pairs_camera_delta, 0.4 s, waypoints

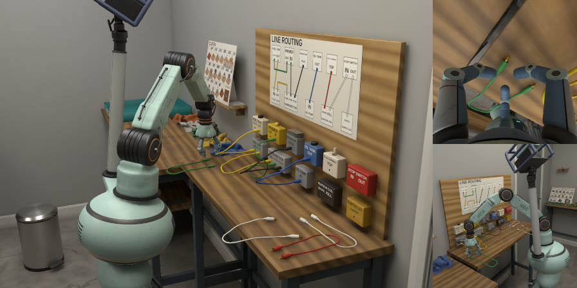R -46 50 2145, 2 96 30, 53 24 -81, 32, tips 0 -24 133, 21 12 133, -21 12 133. Base. Camera 714, -2 -96 -29

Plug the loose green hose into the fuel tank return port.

position x=+2 y=+32 z=+13 rotation rx=+0.0 ry=+0.5 rz=+0.2 grip=+1 thumb thumb_x=+0 thumb_y=+0 thumb_z=-1 index index_x=+0 index_y=+0 index_z=+0 middle middle_x=+0 middle_y=+0 middle_z=+0
